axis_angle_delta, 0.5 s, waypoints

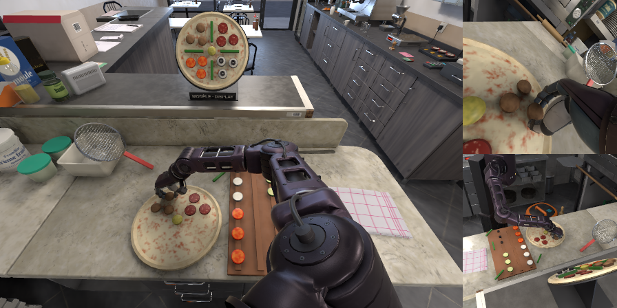R 538 -215 30, 0 0 -100, 81 59 0, 28, tips 12 18 104, 20 59 106, 6 59 105, -8 35 47, -18 35 43. Base. Head -48 44. Camera 106 -64 630, 47 -53 -70, -75 -67 0

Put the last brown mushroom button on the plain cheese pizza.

position: 0.0 -0.1 -0.9; rotation: -0.49 -0.78 -0.39 0.1; gripper: 1.3; thumb: 0.1 0.9 -0.2; index: 0.0 -0.4 -0.1; middle: 0.0 -0.4 -0.1; ring: -0.1 0.1 0.0; little: 0.0 0.0 0.0
base: 0.0 0.0 0.0
